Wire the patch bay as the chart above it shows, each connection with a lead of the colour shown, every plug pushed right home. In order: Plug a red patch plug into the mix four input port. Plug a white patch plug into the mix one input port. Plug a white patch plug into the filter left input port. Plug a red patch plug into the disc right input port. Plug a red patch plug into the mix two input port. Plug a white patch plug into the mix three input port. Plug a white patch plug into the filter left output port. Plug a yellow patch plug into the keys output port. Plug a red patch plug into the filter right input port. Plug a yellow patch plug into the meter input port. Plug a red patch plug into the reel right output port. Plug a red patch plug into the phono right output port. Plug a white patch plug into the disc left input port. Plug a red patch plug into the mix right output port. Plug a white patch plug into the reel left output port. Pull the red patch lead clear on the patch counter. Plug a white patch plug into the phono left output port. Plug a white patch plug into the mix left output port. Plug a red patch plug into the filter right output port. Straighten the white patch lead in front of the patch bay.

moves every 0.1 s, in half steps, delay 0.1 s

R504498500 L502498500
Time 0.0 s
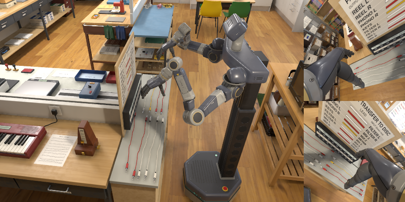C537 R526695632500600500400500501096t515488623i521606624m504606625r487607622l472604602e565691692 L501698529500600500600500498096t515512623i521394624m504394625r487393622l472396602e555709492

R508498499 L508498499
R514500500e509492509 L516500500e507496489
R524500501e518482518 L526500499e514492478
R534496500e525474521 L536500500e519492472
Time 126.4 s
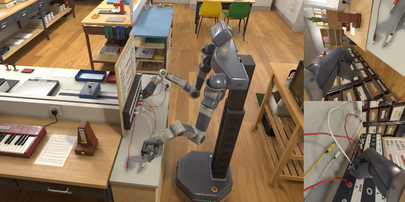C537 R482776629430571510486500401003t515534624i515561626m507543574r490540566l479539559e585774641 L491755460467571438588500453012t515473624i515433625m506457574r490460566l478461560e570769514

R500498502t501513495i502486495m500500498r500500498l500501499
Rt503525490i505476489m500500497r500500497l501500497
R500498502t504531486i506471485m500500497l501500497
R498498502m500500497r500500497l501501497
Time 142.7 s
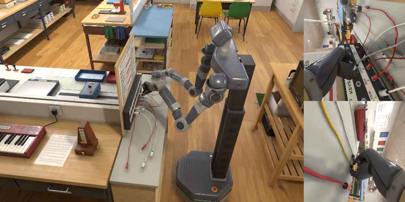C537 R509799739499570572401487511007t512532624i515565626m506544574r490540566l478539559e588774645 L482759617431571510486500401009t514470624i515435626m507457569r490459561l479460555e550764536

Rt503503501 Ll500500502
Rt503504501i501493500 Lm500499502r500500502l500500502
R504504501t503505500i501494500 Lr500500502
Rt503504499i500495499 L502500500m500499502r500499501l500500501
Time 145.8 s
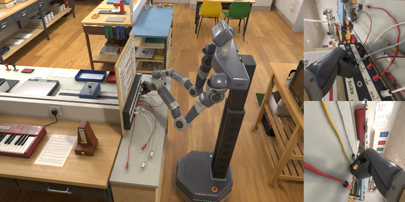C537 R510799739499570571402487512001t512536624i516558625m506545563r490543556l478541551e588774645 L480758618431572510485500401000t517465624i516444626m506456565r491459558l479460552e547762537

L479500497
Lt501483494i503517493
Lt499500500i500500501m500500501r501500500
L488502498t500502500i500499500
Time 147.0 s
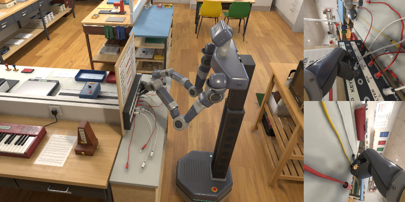C537 R510799739500570571401487512001t512536624i516558625m506545562r490543556l478541551e588774645 L477759617430571509486500401013t516473624i515432625m507457570r490459561l478461556e547761537

R501456490501492492500t505515495i502485494r499500500 L547498492i500501500m500500502r500500502
R498428484503486490500t504510497i501490497 L532496494m500500502r500500502l501500502
R496410480505482489500t503508498i501492498 L521488491m500500502l501500502
R492402481507478491500t502509497i501491497 L527476487500496500500r500501501
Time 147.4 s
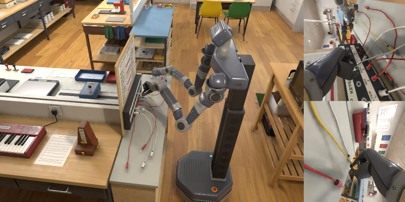C537 R510791737499570572400493505001t514535624i516558625m506545562r490543556l478541551e587774646 L484758617430570510486500401013t515473624i515433625m507457572r490459565l478461558e551764536

R490398481509476495500t501511497i502488496 L532466468502490500500
R489396479510474499500t501513496i502487495 L535462439500480500500
R491396479510474501500t501515495i502485495 L528466416500472500500m499500501
R492396483510474501500t502517494i503484494 L518474403500466498500
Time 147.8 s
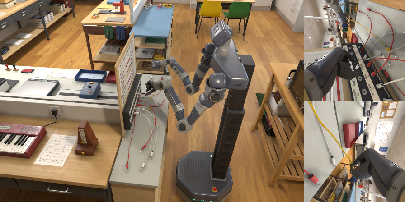C537 R507769733489565575401498487002t515535624i516558625m506545562r490543556l478541551e581772650 L490752609429570504494500400013t515473624i515433625m507457573r490460566l479461559e554766535

R490396483510474503500t502515495i503486495 L507484398500464498500
R488396483513474504500t501513496i502488496 L501492397500462500500
R488398483513474504500t501511497i501489496e454468534 L497496398500462500500
R488398483511472507500t501509498i501491497e450462538 L495500398498462498500
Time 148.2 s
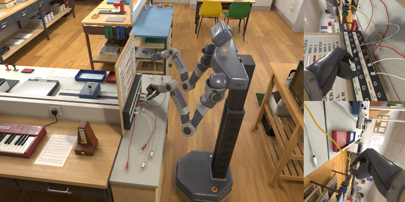C537 R503746730472558577406498467001t514535624i517558626m506545562r490543556l478541551e573767657 L493748587431571486520501402013t515473624i515433625m506457574r490460566l479461559e561770531

R488396481511470507500t501508497i501492497 L491506396498462498500
R490394483511472507500t501510497i501491497 L485510397500462500500
R490394483511472509500t501512496i501489496 L479514398500462500500
R490396483511470509500t501513496i502487496 L475516400498462500500
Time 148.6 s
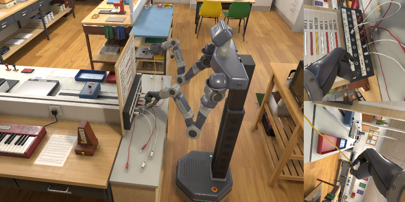C537 R499723726453549574415498447002t514535624i516558625m506545562r490543556l478541551e563758667 L491749564438571468547501412013t515473624i515433625m506457574r490460566l479461559e568772529

R488398483511470509500t501515495i502486495 L472520403498462500500
R488396483511470511500t502517494i503484494 L470524405500464500500
R488396483509470511500t501511497i502489496e464426537 L466528405500464500500
R488396481509468511500t502513496i502488495 L462532406500464500500
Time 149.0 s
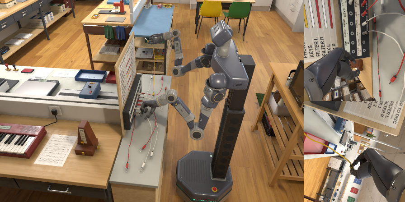C537 R496700722434539565429498429001t513535624i516558625m506545562r490543556l478541551e555744678 L485754542450571451570500428013t515473624i515433625m506457574r490460566l479461559e573773529

R488402483511470509500t501508498i501492497 L458536408498466500500
R490414487509474509500t501510497i501492497 L457540411498468502500
R490430487507478509500t501509498 L455544415500468502500
R495448489505484507500i501492498 L455546417500468502500
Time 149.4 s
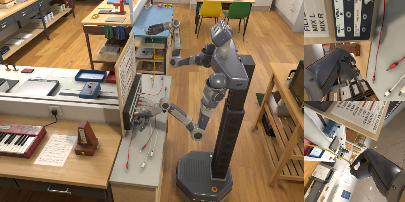C537 R492678718419530551447499415002t513535624i516558625m506545562r490543556l478541551e550728685 L476762522464571439586500449013t515473624i515433625m506457574r490460566l479461559e573773527

R500476486502490504500 L456550419500470504500
R503510479500494500500 L458552421501470506500
R508540467500496496500 L464556424501472508500
R510560450497494494500 L469560427501474510500
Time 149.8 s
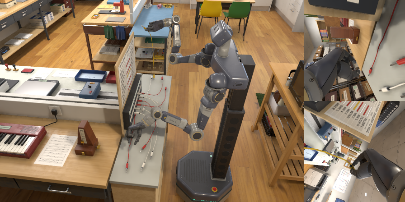C537 R491673715414527544455500411001t513535624i516558626m506545562r490543556l478541551e549724686 L466773503479571433596502471013t515473624i515433625m506457574r490460566l479461559e569772526

R511570440497492492500 L476560435501476512500
R510574436497492490500e526568479 L483554446501480512500
R510574432495492489500t502510496i502489496e541570489 L489544459501486510500
R513574430495492489500t502512496i502488495e535566477 L493528475501492506500
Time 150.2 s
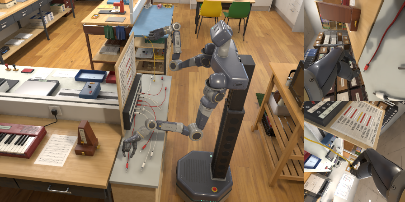C537 R492688703414532539459501409001t513535624i516558626m506545562r490543556l478541551e552737680 L461786489486571431599509489013t515473624i515433625m506457574r490460566l479461559e568772525

R515574430495492489500t502514495i503486494 L496514486500496504500
R513574428495492489500t502512496i502489496
R511572424497494488500t502514496i502487496
R510568422496494486500t501508498i500493498 L502500500
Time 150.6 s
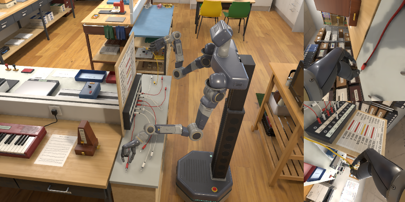C537 R495705687415541533464500407001t513535624i517557625m506545562r490543556l478541551e559751673 L460790485487571430599512494013t515473624i515433625m506457574r490460566l479461559e568771525

R510562418494492487500
R509556414494492487500
R505552411497492488500
R501548409497494488500
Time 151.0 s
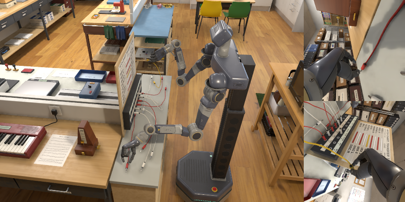C537 R497720669418550527469501405001t512535624i516558625m506545562r490543556l478541551e565761663 L460791485487571430599512494013t515473624i515433625m506457574r490460566l479461559e568771525

R498546407497494488500t502509497
R496544408497492490500
R494540406497492490500
R494534404497492490500
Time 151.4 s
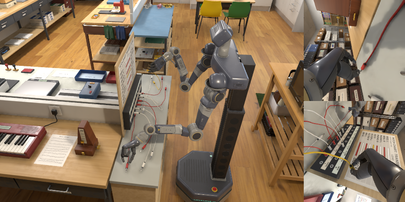C537 R496731648421557522474501403001t512535624i516558625m506545562r490543556l478541551e571767654 L460791485487571430599512494013t515473624i515433625m506457574r490460566l479461559e568771525

R494528402497492490500i502491497
R492524400497492490500t502508498i502492497
R488524401497494490500t502509497i502491497
R484526405499494492500
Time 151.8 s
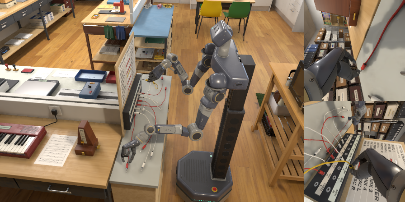C537 R494738626425564516479501402001t512535624i517558625m506545562r490543556l478541551e572768648 L460791485487571430599512494013t515473624i515433625m506457574r490460566l479461559e568771525

R485534409499492492500t502511497i501490497
R487542411497492492500t502513496i501488496
R488552437497494494500t502515496i501486495
R489562479498496496500t503516495i502484494
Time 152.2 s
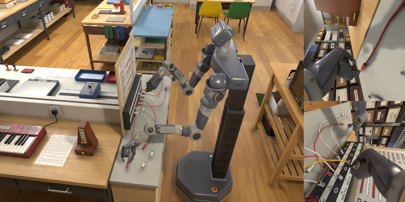C537 R490746605429569512484501401001t512535624i517558625m506545562r490543556l478541551e571768643 L459791485487571431599512494013t515473624i515433625m506457574r490460566l479461559e568771525

R491558507t503518494i503482493
R492542517t503515495i502485494
R494524515t503509497i502491497
R495508507t502507498i501493498
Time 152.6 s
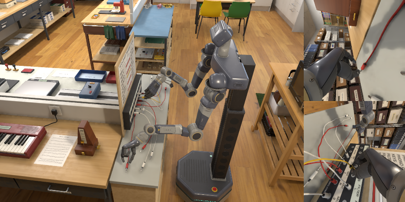C537 R487758603430571510486500401000t512536624i516557625m506545562r490543556l478541551e577771643 L460791485487571431599512493013t515473624i515433625m506457574r490460566l479461559e568771525

R498500502
R500498500
R500498502
hold
